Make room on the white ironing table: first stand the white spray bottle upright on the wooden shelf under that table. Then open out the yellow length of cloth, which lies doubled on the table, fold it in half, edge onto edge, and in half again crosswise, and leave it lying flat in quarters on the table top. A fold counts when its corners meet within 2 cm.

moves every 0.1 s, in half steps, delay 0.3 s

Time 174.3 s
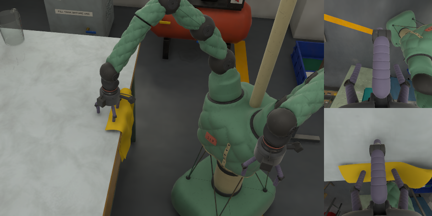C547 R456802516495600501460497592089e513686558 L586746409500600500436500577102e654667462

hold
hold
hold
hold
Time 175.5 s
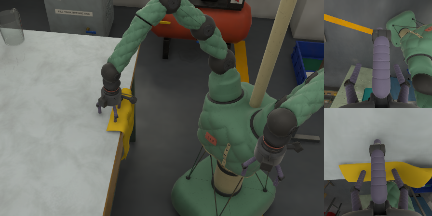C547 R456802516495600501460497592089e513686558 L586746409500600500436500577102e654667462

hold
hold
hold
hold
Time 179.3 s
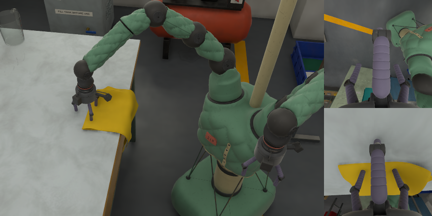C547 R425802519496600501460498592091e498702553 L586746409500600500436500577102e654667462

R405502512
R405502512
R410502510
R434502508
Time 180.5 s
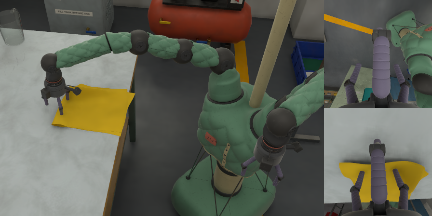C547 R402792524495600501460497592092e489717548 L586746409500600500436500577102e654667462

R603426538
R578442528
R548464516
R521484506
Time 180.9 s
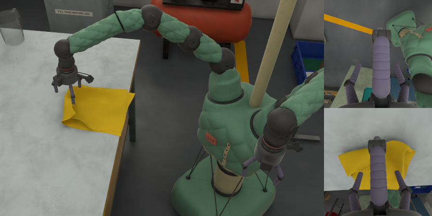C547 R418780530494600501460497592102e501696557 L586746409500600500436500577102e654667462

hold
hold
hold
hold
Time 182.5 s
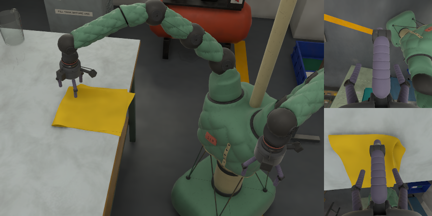C547 R407782533490599511459486590062e497702554 L586746409500600500436500577102e654667462

R494560501
R498574500500500502500
R500572500
R500554502
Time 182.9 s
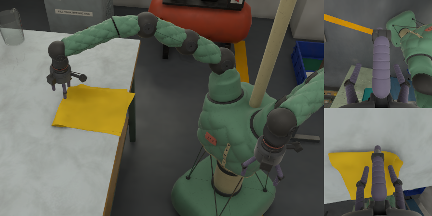C547 R403787533488598514459482590055e492710551 L586746409500600500436500577102e654667462

R502538502
R504522501
R502510500500500502513
R501504506500500500500
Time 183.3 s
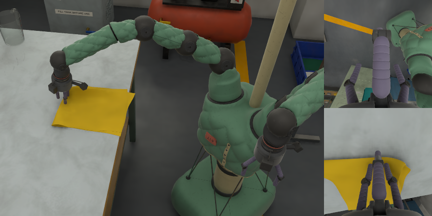C547 R402797534488598514459482590035e490714551 L586746409500600500436500577102e654667462

R498504511500500500526
R495504517
R493506520498500500537
R495506519
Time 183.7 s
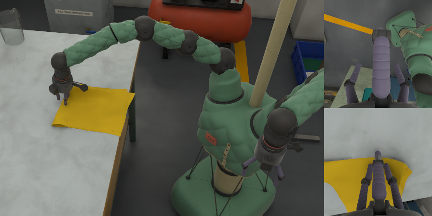C547 R402798534487598513459482590038e490714551 L586746409500600500436500577102e654667462

R494504521498500500520
R492504524498500500500
R492506522498500500521
R492506522496500501500
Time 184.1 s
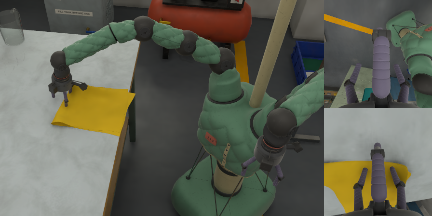C547 R401799537487598512459484590085e490715553 L586746409500600500436500577102e654667462

R492506522
R495504517
hold
R499504504496500501500
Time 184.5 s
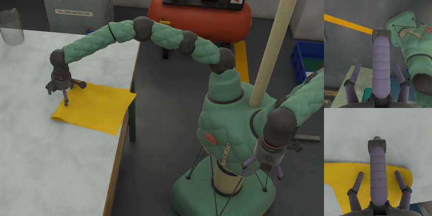C547 R399800541487599510459485590102e489716555 L586746409500600500436500577102e654667462

R500506502492500501500
R500508502488500502500
R500508502486500503500
R502506502
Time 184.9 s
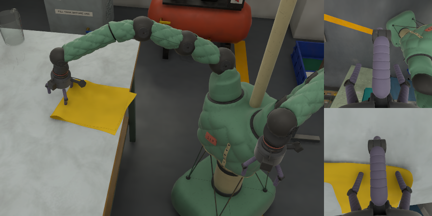C547 R399801541487599508459488591102e489717556 L586746409500600500436500577102e654667462

hold
hold
hold
hold
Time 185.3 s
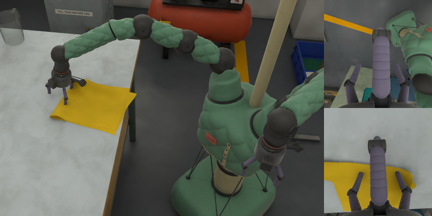C547 R399802541487599502459493591102e489716558 L586746409500600500436500577102e654667462

hold
R502474502 L467504529501502504497
R502446502 L431512557499506508495
R504422499500502500500 L401520581500508510500
R506414499498506500496 L393524591500508510500
R515432495495518495500 L389524594500508512497
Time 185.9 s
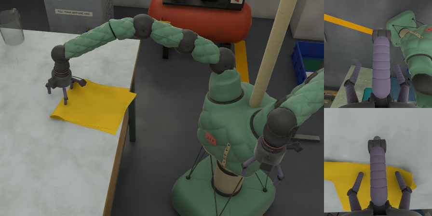C547 R399800541487599502459493591102e489715558 L582747412499600500437499578102e653667461

R525456493492530489492 L387524594500508512495
R531474490491540485500 L386524596501508514500
R535482490489546484488 L384524597501508514497
R537484489489548484500 L386524596501508514500
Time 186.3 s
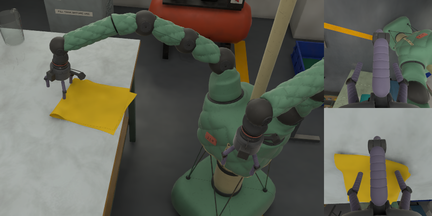C547 R400789541489599501466496594102e491711558 L565751425494600499440497580092e647667458

R537486489489548484497 L386524596503508514500
R537486489489548484500 L386524596502508512497
R537488489487548484496 L386526596502510512495
R537488489487548484500 L386524596500510512500
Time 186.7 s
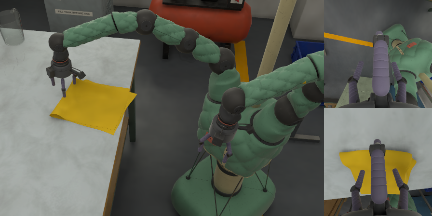C547 R404787539496600497487502599088e492710558 L549754438488599499444494582089e636667456

R539486489487548484497 L386524596501510514497
R539486489489548484500 L386524596501508514500
R537484489489548484496 L385524594501508514500
R537486489487548484500 L385524594501508514500
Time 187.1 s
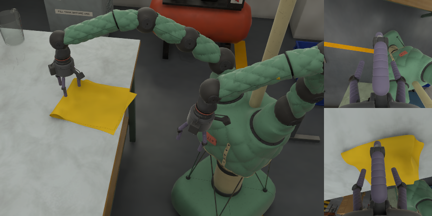C547 R410786538503599490517509598079e493708560 L528759455482598500449491585081e621667457

R535486490487548484497 L385524594501508514495
R537486489487548484500 L386524596501508514500
R535486490489546484500 L384524597501508514500
R525488491492534487500 L383524595500508512500
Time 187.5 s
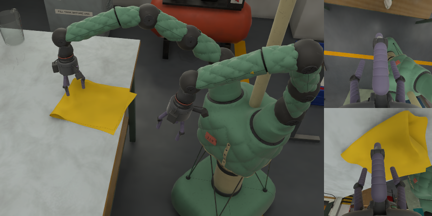C547 R416784536508598482543513590072e495705562 L510763469476597501453488588076e606670461

R515492495 L383526593500510512496
L384532588500508512500
L383538583502508512500
L382544575
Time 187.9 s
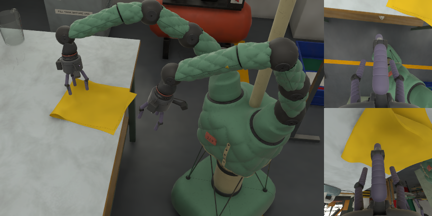C547 R419783535510596476560513579072e497703564 L494766482471596502457486589074e590675468

L380552567
L379558561
L380564557
L382568552
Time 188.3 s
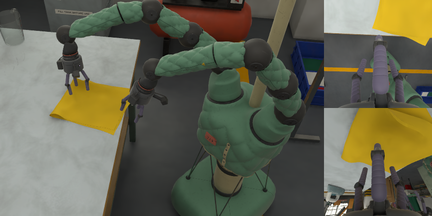C547 R420783535511596475562513578072e497703565 L476773494467594503461483591072e574684475

L391572549
L419584535
L451590521
L479580510
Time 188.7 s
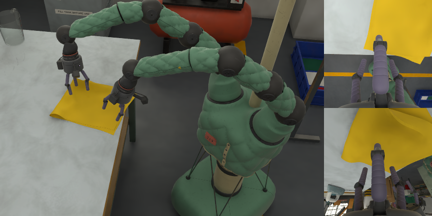C547 R420783535511596475562513578072e497702565 L455784504467594504462483591072e557700483

L494560503
L500534500
hold
hold
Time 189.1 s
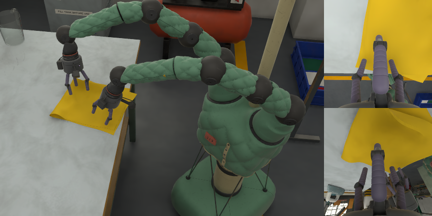C547 R420783535511596475562513578072e498702565 L448796507467594504462483591072e550711486

hold
R500538502
R501574504 L504508499500500500500
R501588508
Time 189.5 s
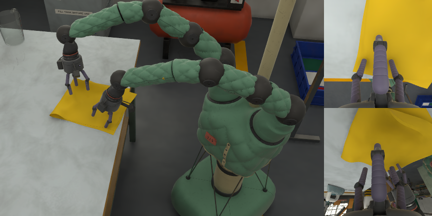C547 R420783535511596475562513578072e497703565 L448798507466594504462483591072e550711486

R499570514
R493538526
R490516536
R485504541
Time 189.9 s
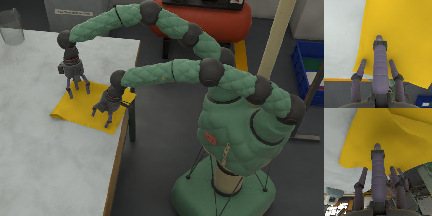C547 R419794536511596475562513578072e495707565 L448798507466594503462483591072e550711486

R484498546
R482498548
R482498548
R482498548
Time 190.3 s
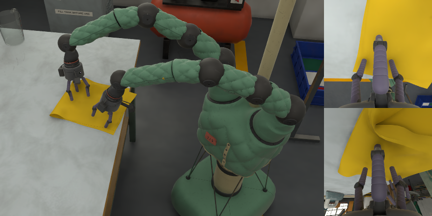C547 R417796542511596475562513578072e493710567 L448798507466594503462483591072e550711486

R482496548
R482496548
R484498546
R488496535
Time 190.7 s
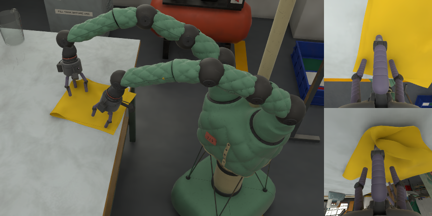C547 R414796548511596475562513578072e492713569 L448798507466594504462483591072e550711486

hold
hold
hold
R502496502
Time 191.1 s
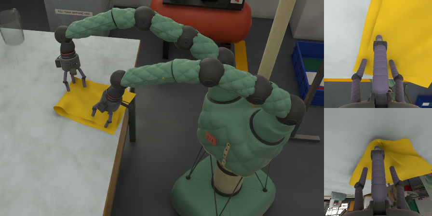C547 R412797554511596474562513578070e490716571 L448798507466594504462482591072e550711486

hold
hold
hold
hold
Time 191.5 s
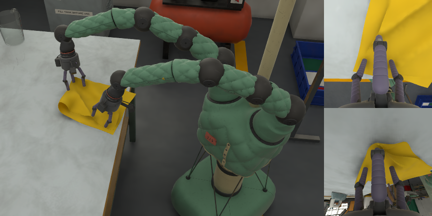C547 R412797555511596475562513578070e490717571 L448798507466594504462482591072e550711486

hold
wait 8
R502454500 L504462499
R502416500500498502500 L508418497
R505410495501486504500 L524384489
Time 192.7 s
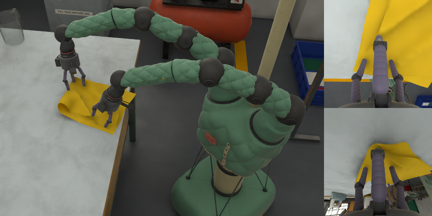C547 R412797555511596475562513578070e490716571 L448798507466594504462482591072e550711486

R512432490501470506500 L549376479
R515466483501458506500 L581396467
R515482481501452508500 L604416456
R513486483501450508500 L620428447
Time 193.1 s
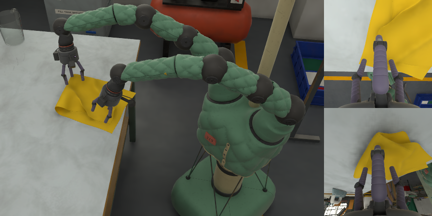C547 R412786555511596476557514581071e492712570 L451785506466594504462482591072e555703485

R515486483501450508503 L630436442
R515486483501450508500 L633442437500498498500
R515486481501450508500 L632450431499498494503
R513488483501450508500 L628458421501496492500
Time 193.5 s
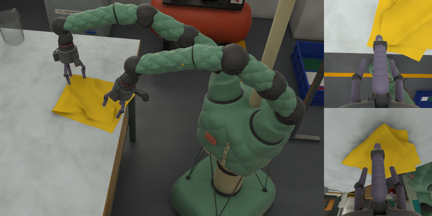C547 R413784552513597479533515593072e493711568 L467773499465594504462482591072e570687478

R513486483501450508503 L626464414500494488506
R513486483501450508500 L625468408500492488500
R513486483501450508500 L625472406499492486500
R513486483501452508500 L625474404500492488503
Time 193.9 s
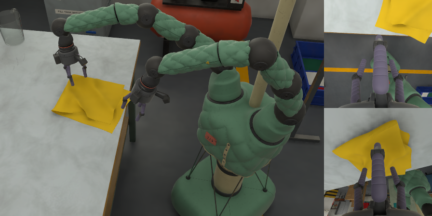C547 R415782549514598484507515599075e493709566 L486766488467594503460483590078e587676470

R513486483501452508500 L625476404499492486505
R513486483502450510500 L622476402499490486500
R513486483502450510503 L623476404499490486503
R513486483502450510500 L622474402500490488500
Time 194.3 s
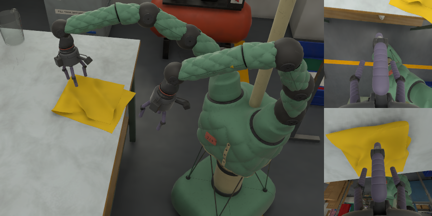C547 R417780546514598489477514596075e495707565 L508761471474596502455486588083e603671462

R513486481501450508500 L624474402500492488500
R513488481501450508500 L624474402500492488503
R513486483501450508500 L625476404501492486505
R513488481501450508500 L625476404499490486500
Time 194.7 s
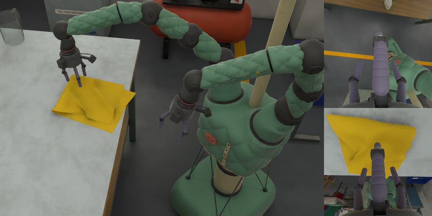C547 R418779544512599493454512588075e497703563 L524758458479598501450488586086e620668458

R513486483501450508504 L622474402499490486503
R513486483501450508500 L622474402499490486500
R513486481501452508500 L624474402499492486500
R513486481501452508500 L624474402499492486503
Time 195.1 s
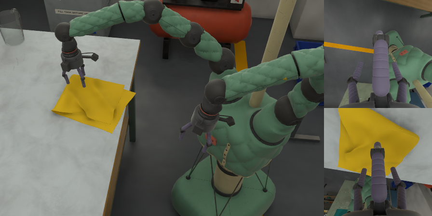C547 R420777541509600496429509570079e499700562 L545754442486599500445492583094e635668456

R511486484501450508500 L624474402500492488505
R511486484499450508500 L624474402500492488500
R513486483501450508503 L622474402500490488503
R513486481502450510500 L622474402499490486500
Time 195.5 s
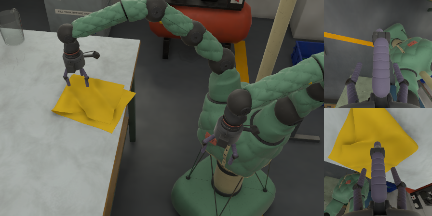C547 R421776539506600499415505552079e501697561 L561751429491600500441494581099e646668458

R513488481501454508500 L617474407499490486500
R508488488501466506500 L589482431
hold
hold
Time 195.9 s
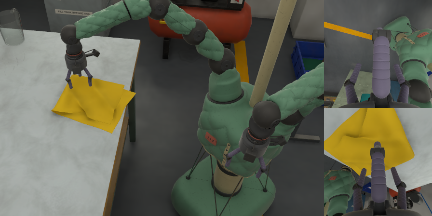C547 R423774536501600500404501527083e504694561 L580747414497600500437498578102e653668461

R502496500 L509496494
hold
hold
hold
